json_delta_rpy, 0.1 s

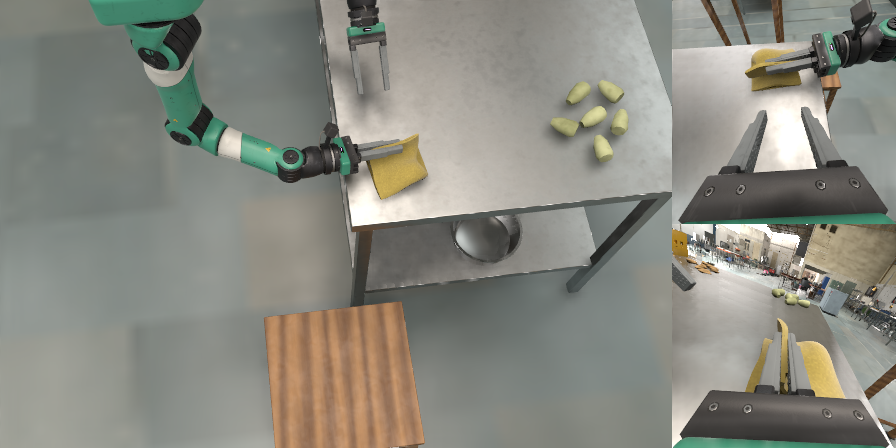R 434 -269 866, 99 13 -9, 15 -96 23, 7. L 401 -128 900, 6 -78 -62, -100 -7 0, 50. Base. Camera 196 -1059 2316, 5 39 -92, 99 -12 1

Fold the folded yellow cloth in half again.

{"right": {"position": {"x": -0.4, "y": 1.0, "z": 0.1}, "rotation": {"roll": -0.3, "pitch": -0.2, "yaw": -0.8}, "grip": 0.08}}
